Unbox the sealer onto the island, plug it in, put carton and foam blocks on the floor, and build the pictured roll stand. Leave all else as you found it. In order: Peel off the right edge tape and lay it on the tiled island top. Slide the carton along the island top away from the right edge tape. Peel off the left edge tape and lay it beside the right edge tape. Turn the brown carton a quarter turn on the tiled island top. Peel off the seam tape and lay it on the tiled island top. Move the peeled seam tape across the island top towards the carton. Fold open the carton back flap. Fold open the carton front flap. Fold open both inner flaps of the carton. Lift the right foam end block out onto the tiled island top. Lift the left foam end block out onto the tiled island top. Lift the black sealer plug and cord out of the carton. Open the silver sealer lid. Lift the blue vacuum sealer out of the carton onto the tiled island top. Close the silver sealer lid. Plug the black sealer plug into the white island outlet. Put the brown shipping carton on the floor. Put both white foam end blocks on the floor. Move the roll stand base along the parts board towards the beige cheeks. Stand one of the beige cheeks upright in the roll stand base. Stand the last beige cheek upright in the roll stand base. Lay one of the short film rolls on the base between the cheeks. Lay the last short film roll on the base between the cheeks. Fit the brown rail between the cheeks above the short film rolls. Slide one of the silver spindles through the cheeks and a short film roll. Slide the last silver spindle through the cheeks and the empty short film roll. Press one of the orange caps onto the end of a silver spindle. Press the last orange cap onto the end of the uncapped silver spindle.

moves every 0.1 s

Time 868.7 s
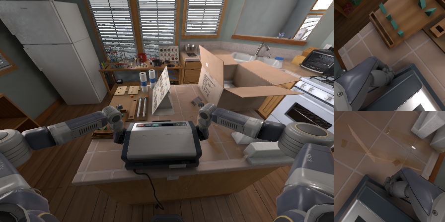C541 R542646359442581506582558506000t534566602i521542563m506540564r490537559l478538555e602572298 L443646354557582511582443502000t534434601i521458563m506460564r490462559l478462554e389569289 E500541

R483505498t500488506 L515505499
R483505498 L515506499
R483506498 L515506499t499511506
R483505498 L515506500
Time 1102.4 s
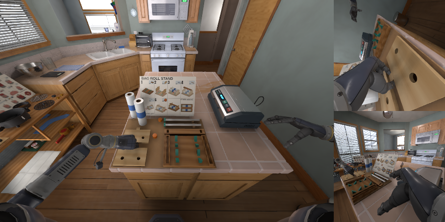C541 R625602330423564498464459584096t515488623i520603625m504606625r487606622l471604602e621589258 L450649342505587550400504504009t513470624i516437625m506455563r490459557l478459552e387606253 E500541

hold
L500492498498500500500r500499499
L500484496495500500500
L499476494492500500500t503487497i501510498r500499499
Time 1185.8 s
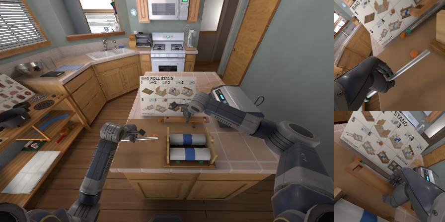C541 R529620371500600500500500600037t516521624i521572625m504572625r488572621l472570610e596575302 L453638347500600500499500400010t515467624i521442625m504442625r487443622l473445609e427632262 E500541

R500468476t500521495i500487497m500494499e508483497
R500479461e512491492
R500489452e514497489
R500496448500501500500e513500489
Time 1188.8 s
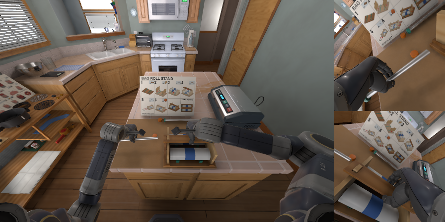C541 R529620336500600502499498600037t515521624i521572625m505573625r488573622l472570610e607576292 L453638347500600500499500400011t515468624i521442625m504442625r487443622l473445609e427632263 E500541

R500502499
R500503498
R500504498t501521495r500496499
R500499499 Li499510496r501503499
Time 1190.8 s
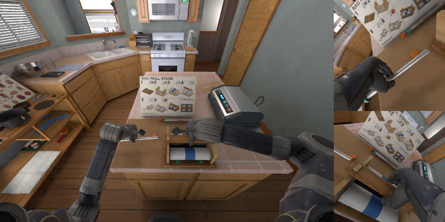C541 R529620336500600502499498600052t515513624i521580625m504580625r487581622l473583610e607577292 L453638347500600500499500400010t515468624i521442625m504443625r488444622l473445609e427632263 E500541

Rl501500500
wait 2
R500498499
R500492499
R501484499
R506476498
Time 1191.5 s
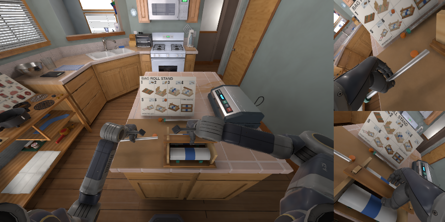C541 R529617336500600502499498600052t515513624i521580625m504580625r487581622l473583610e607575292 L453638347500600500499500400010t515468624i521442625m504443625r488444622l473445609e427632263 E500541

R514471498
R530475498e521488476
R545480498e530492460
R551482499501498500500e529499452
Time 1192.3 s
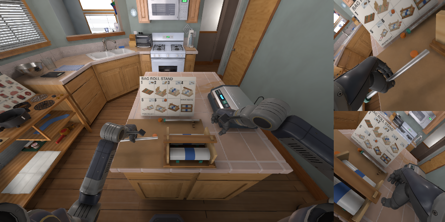C541 R560601338496600507486493599052t515513624i521580625m504580625r487581622l473583610e624577259 L453638347500600500499500400010t515468624i521442625m504443625r488444622l473445609e427632263 E500541

R521500516512479504500
R517502516512479504500
R516503516511478504500
R516503516511478504500
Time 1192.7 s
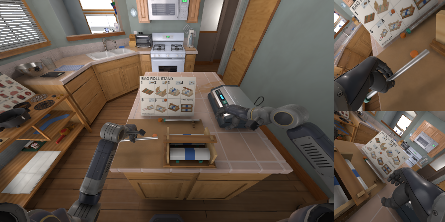C541 R570602347483596522454472584052t515513624i521580625m504580625r487581622l473583610e622590250 L453638348500600500499500400010t515468624i521442625m504443625r488444622l473445609e427632263 E500541

R516502516512478504500
R516502516512478504500
R516503516512478504500
R516503516511478504500
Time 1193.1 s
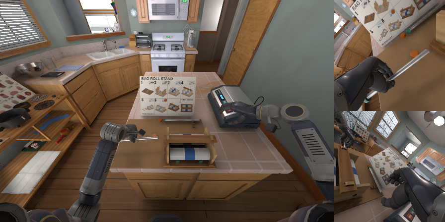C541 R576602354469590530434457562052t515513624i521580625m504580625r487581622l473583610e617598256 L453638348500600500499500400010t515468624i521442625m504443625r488444622l473445609e427632263 E500541

R516503517511478504500
R516505517512479504500e493491537
R516509517511479504500e492483541
R514515515510482504500
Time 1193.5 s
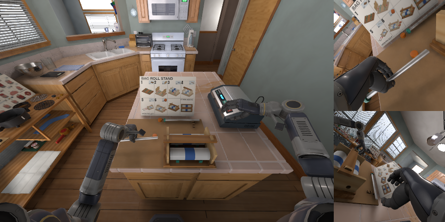C541 R584605363450581531422443525052t515513624i521580625m504580625r487581622l473583610e613594272 L453638347500600500499500400010t515468624i521442625m504443625r488444622l473445609e427632263 E500541

R511521512508486503500
R507526507505491501500
R503529502502496500500
R501531499
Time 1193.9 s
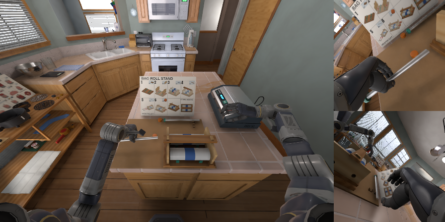C541 R587616367443576529422438507052t515513624i521580625m504580625r487581622l473583610e607591284 L453638347500600500499500400010t515468624i521442625m504443625r488444622l473445609e427632262 E500541

R500531498
R499526498
R499520499
R499511499
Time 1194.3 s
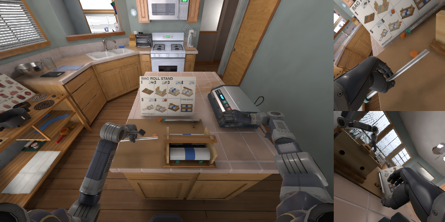C541 R587628367443577529422438508052t515513624i521580625m504580625r487581622l473583610e604593287 L453638347500600500499500400010t515468624i521442625m504443625r488444622l473445609e427632262 E500541

R499503498
hold
hold
hold
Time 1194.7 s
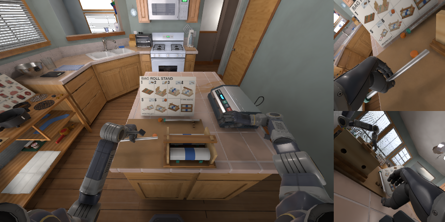C541 R587629367443577529421439508052t515513624i521580625m504580625r487581622l473583610e603593287 L453638347500600500499500400010t515468624i521442625m504443625r488444622l473445609e427632262 E500541

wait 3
R498498499
hold
Li500509497
hold
hold
L505499499500502500500
L512499500500504501500
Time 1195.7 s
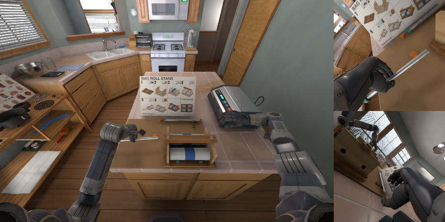C541 R587629367443577529421439508052t515513624i521580625m504580625r487581622l473583610e603593288 L453638347500600500499500400011t515468624i521442625m504443625r488444622l473445609e427632263 E500541

R499499498 L517499501500505502500
L519499501500505501500
L516499500
L512499499
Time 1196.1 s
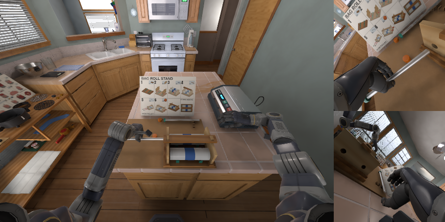C541 R587629367443577529421439508052t515513624i521580625m504580625r487581622l473583610e603593287 L461638348499600500491500400011t516468624i521442625m504443625r488444622l473445609e427631266 E500541

L506499498
hold
hold
hold
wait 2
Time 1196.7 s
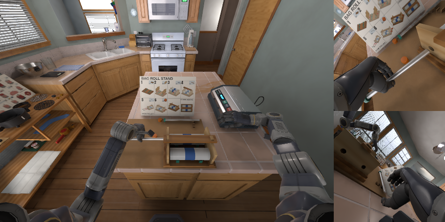C541 R587629367443577529421439508052t515513624i521580625m504580625r487581622l473583610e603593287 L463638348499600500492500400011t516468624i521442625m504443625r488444622l473445609e428631267 E500541

L500499499
L501499499
L503499499
L504500499
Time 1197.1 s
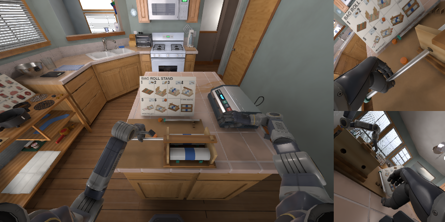C541 R587629367443577529421439508052t515513624i521580625m504580625r487581622l473583610e603593287 L464638348499600500492500400011t516468624i521442625m504443625r488444622l473445609e428631267 E500541

L504500499
L504499499
L504498499
L504499499
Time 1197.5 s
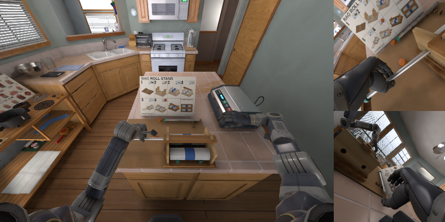C541 R587629367443577529421439508052t515513624i521580625m504580625r487581622l473583610e603593287 L466638348499600500492500400011t516468624i521442625m504443625r488444622l473445609e428630268 E500541

L504499499
L504499499
L503499499
hold
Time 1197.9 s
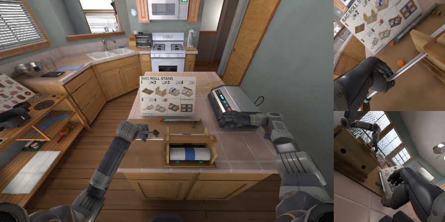C541 R587629367443577529421439508052t515513624i521580625m504580625r487581622l473583610e603593287 L468638348499600500492500400011t516468624i521442625m504443625r488444622l473445609e429630269 E500541

hold
hold
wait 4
L505499498
L513499498
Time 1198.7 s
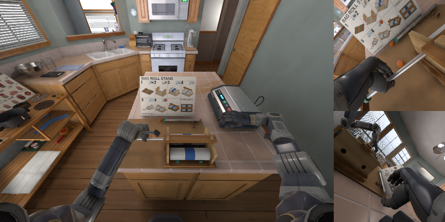C541 R587629367443577529421439508052t515513624i521580625m504580625r487581622l473583610e603593287 L470638348499600500492500400011t516468624i521442625m504443625r488444622l473445609e429630269 E500541

L520499499
L524499499
L525499499
L523500499500500499500
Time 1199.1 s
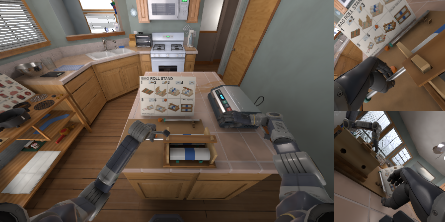C541 R587629367443577529421439508052t515513624i521580625m504580625r487581622l473583610e603593287 L480638348499600500492500400011t516468624i521442625m504443625r488444622l473445609e432629274 E500541

L518500499500500497500
L514500499501500496500e501499503
L511501498501500495500
L510502498500500496500t499487496i499507498m500506497r500502499
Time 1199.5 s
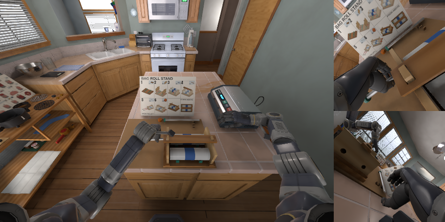C541 R587629367443577529421439508052t515513624i521580625m504580625r487581622l473583610e603593287 L488639348505600500492501400011t516468624i521442625m504443625r488444622l473445609e433628276 E500541

L506501499t500495499i500502499m500502499r500501500
L502499499500500499500t500501500i500499500m500499500r500499500l500499500
Lt500502500i500498500m500498500r500497500l500497500
Lt500503500i500497500m500497500r500496500l500496500
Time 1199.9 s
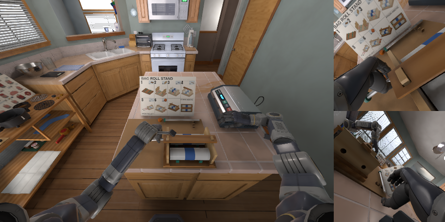C541 R587629367443577529421439508052t515513624i521580625m504580625r487581622l473583610e603593287 L489639348506600500492500400015t515470625i521440625m504441625r488443622l473444609e434628276 E500541

Lt500503500i500496500m500496500r500495500l500495500
Lt500505500i500493500m500491500r500489500l500490500
Lt500503500i500494500l500491500
Ll500491500
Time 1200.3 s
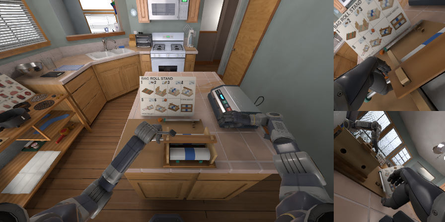C541 R587629367443577529421439508052t515513624i521580625m504580625r487581622l473583610e603593287 L489639348506600500492500400027t515475625i521433625m504432625r488431622l472433609e434628276 E500541

Lr500499499
hold
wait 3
L498498499t500503500i500496500m500497500r500496500l500497500
L496493499t500507500i500493500m500493500r500493500l500493500
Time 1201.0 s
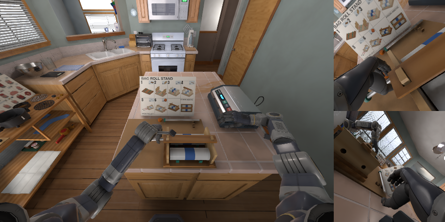C541 R587629367443577529421439508052t515513624i521580625m504580625r487581622l473583610e603593287 L489638348506600500492500400030t515476625i521431625m504431625r488430621l472428609e434628276 E500541

L493487499500500499500
L485483499500500496500
L475481499500499492500
L464487499499498486500
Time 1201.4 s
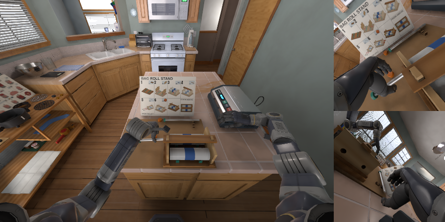C541 R587629367443577529421439508052t515513624i521580625m504580625r487581622l473583610e603593287 L484633348510599500492501400042t515482625i521425625m504425625r488425621l472422609e431628275 E500541

L455494498499498480500
L452497498499498478500
L453498498499497478500
L456503499499497479500
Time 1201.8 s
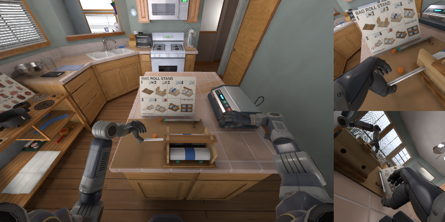C541 R587629367443577529421439508052t515513624i521580625m504580625r487581622l473583610e604593288 L464629348543590499497501400042t515482625i521425625m504425625r488424621l472422609e430633262 E500541

L463509499499498481500
L481517499499499488500
L497521498
L502514498
